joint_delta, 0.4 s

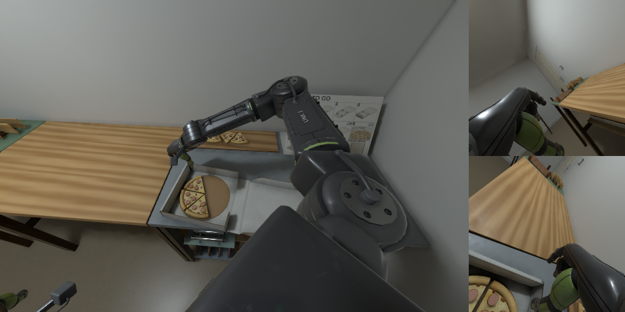R joints 93 49 -115 100 50 -41 51, 554 -214 926, 7 -10 -99, 93 37 3, 50, tips 15 2 124, 15 91 125, 6 43 74, -10 40 66, -21 39 59. L joints 52 67 -90 136 -29 -86 103, 459 279 1002, 68 19 -71, -68 -18 -71, 57, tips 15 2 125, 15 -96 126, 6 -44 74, -10 -40 66, -21 -39 60. Torso joints 475. Base. Head -44 47. Camera 80 -56 1443, 49 -48 -73, -70 -71 0

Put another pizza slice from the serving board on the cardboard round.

R493540506513440417657500t500500500i500500500m500500500r500500499l500500500 L500500500500501500500499t500500500i500500500m500500500r500500499l500500500 B500500500 E500500
